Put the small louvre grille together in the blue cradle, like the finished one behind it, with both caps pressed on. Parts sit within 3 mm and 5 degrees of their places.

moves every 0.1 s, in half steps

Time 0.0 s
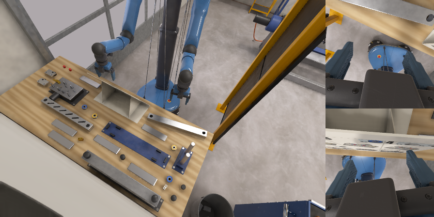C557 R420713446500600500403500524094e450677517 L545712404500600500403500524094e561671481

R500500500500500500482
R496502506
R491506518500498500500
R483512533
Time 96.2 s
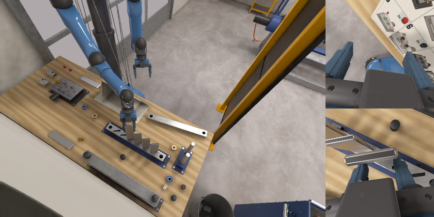C557 R469729353506585448401500488047e413673445 L483712453508593464402501482094e465707536

R500516502
R500514502
R498508502
R500502500
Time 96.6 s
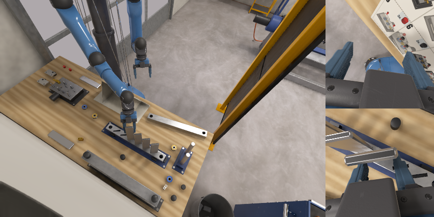C557 R469732354506585448401500488047e414672445 L483712453508593464402501482094e465707536

R500500500
hold
hold
R500506500
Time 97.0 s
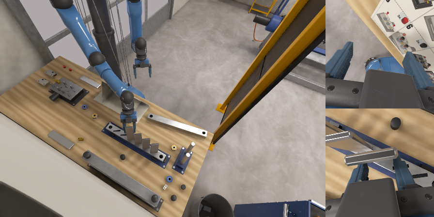C557 R469732353506585448401500488047e414672444 L483712453508593464402501482094e465707536

R500514500
R500518500
R500518500
R500520500
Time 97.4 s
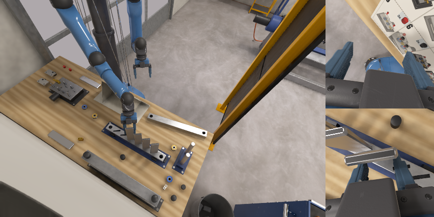C557 R469736353506585448401500488047e414671444 L483712453508593464402501482094e465707536

R500520500
R500516500
R500512500
R500510500
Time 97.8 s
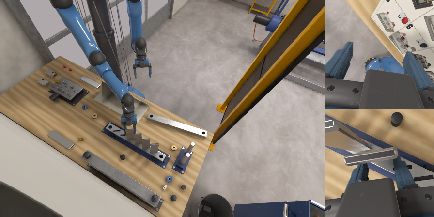C557 R469740353506585448401500489047e415669443 L483712453508593463402501482094e465707536

R500508500
hold
hold
R500504500500500500515
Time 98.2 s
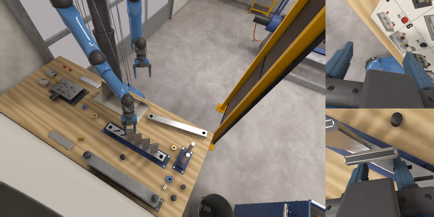C557 R469740353506585448401500489047e415669443 L483712453508593463402501482094e465707536

R500500500
hold
hold
hold
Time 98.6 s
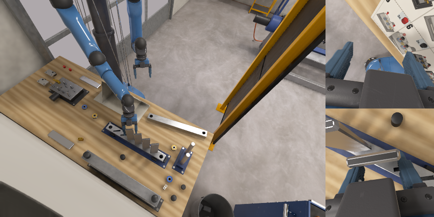C557 R469740353506585448401500488062e415669443 L483712453508593464402501482094e465707536

hold
hold
hold
R496492510506500502500
R491484522510500502503
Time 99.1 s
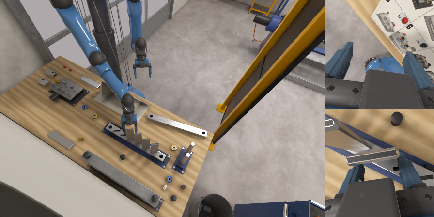C557 R469739354505586449401499488062e415670443 L483712453508593464402501482094e465707536

R481478533516504499500
R465478535522506499500
R441484526524512497495
R421494517526518493500
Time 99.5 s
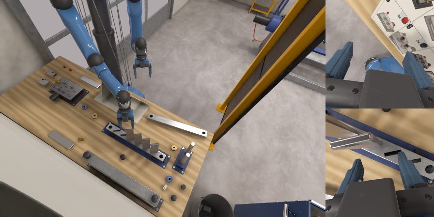C557 R461735361504592462400502494065e409678446 L483712453508593463402501482094e465707536

R410498511528520493500
R408500507528522493500
R406500505528524493500
R406500505528522493500
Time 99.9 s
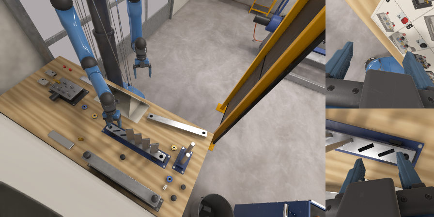C557 R441735363506598481401508511060e398682444 L483712453508593464402501482094e465707536

R408498503526522493500
R408500503526522493500
R414500503524524491500
R420500503522524489500
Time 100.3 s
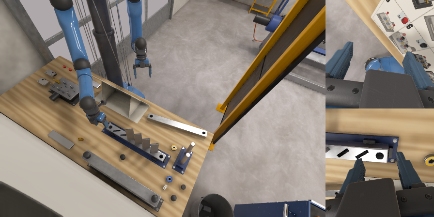C557 R421735364511599498405511530060e388683441 L483712453508593463402501482094e465707536

R430500502518526487500
R442498500514528488500
R450498496512528486500
R452500494510530486500
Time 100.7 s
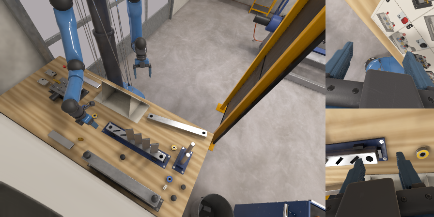C557 R408734364522597506415516550060e379684439 L483712453508593463402501482094e465707536

R452500494508530486500
R452498494508530486500
R450498494510530486500
R450498494510530486500
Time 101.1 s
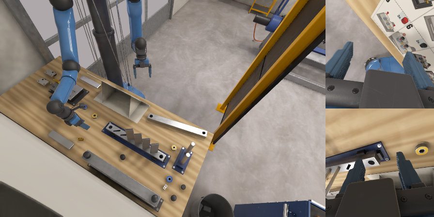C557 R396734363534594506431521570060e371686440 L483712453508593464402501482094e465707536

R452498494508530486500
R452498494508530486500
R452498494507530484500
R452498494507530484500
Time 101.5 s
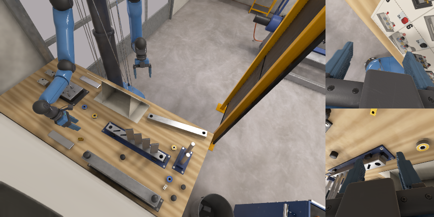C557 R386734362546589501452523585060e363687441 L483712453508593464402501482094e465707536

R454498494507530484500
R456498493507528484500
R460498493507528482500
R462498493507528482500
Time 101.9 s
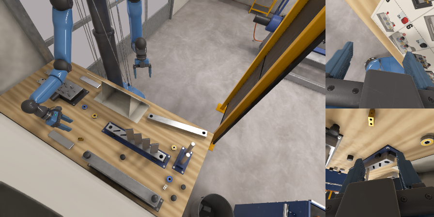C557 R376734360557582495476523594060e356687442 L483712453508593464402501482094e465707536

R464498495507528482500
R464496495507528482500
R464496495507528480500
R464498493507528480500
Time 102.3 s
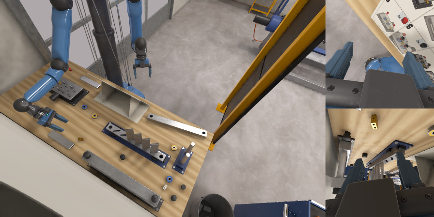C557 R367733359567573486500519598060e351688445 L483712453508593464402501482094e465707536

R464498493507528482500
R464496495505528482500
R464496495505528482500
R462498493507528480500
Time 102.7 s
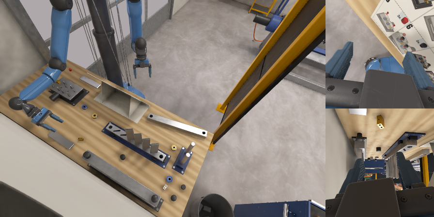C557 R359733358572564474524512596060e346690448 L483712453508593464402501482094e465707536

R462498493507526480500
R462498491505526482500
R466502487506522486500
R469508483506518488500
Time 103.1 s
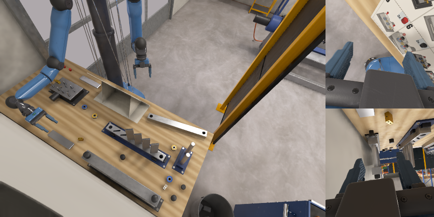C557 R351733356575555462543503590060e342689449 L483712453508593463402501482094e465707536

R477508483502512492500
R486508486500506496500
R492504492500502500500
hold
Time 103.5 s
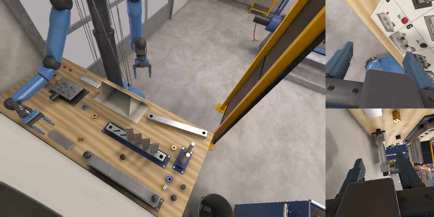C557 R347735353575552459548500587060e339687447 L483712453508593464402501482094e465707536

hold
hold
R502504500 L500504500
R500516500e500516500 L500516500e500516500
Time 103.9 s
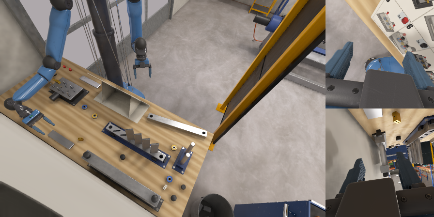C557 R347735353574552459548500588060e339687447 L483713453508593463402501482094e465707536

R500530500e500534500 L500530500e500534498
R500544500e500542500 L500542500e500542502
R500552500e498538496 L500552500e498542508
R500546500e500538498 L500548500e498542506
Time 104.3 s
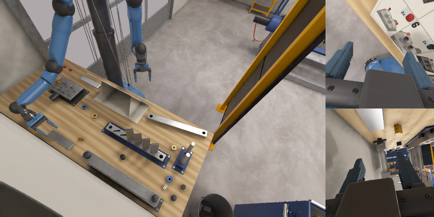C557 R347746353575552459548500588060e339694447 L483724453508593464402501482094e465716537

R500538500e500540500 L500540500e500540500
R500538500e500540500 L500536500e500540500
R500538500e500540500 L500536502e500540498
R500538500e500540500 L500538500e500540500
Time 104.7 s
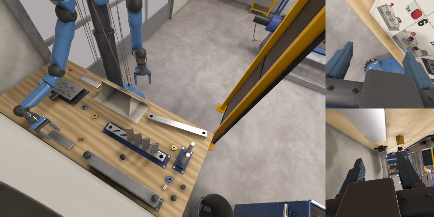C557 R347754353574552459548500588060e339703447 L483732453508593464402501482094e465725537

R500534500e500540502 L500534500e500540496
R500522500e502540504 L500522500e502534492
hold
hold
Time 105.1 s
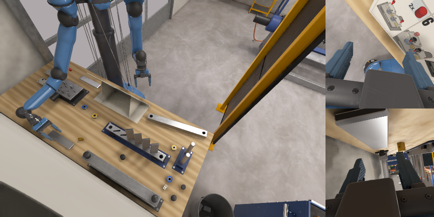C557 R347758353574553459548500587060e340711447 L483736453508593463402501482094e465731536

hold
L500502502
hold
R498506500500500500503
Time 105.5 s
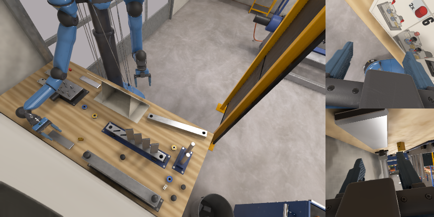C557 R347758353574552459548500588060e339710447 L483736453508593463402501482094e465731536

R496520500
R494530500
R496532500
R498528500502502500495
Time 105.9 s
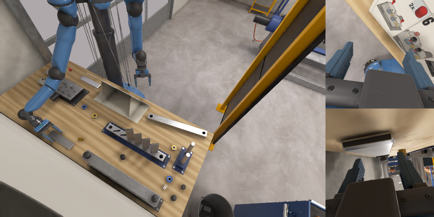C557 R346765353575552459548500587063e338708445 L483736453508593464402501482094e465731536

R500520500
R500510500500500500500
R500506500500500500505
R500504500500500500500
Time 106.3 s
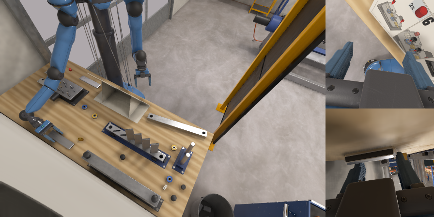C557 R346767353574552459549499587058e337707443 L483736453508593464402501482094e465731536

hold
hold
R500500500500500500476
hold
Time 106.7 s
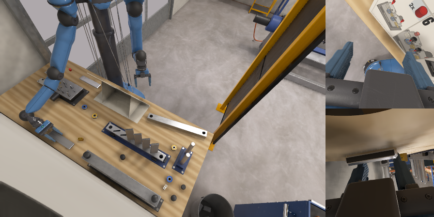C557 R346767353574552459549500587047e337706443 L483736453508593464402501482094e465731536

hold
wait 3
R500498502 L500498500
R500492502e502494502 L500492500e500492500
R500480500e500480500 L500480500e500480500
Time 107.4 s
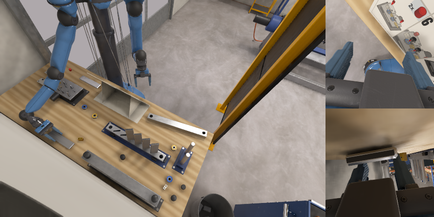C557 R346766353574553459549499587047e337706444 L483735453508593464402501482094e465730536

R500468500e500466498 L500468502e500468502
R500458500e500462500 L500460502e500462500
R500448500e502466506 L500452502e502458494
R500448502e504468508 L500450500e502460492
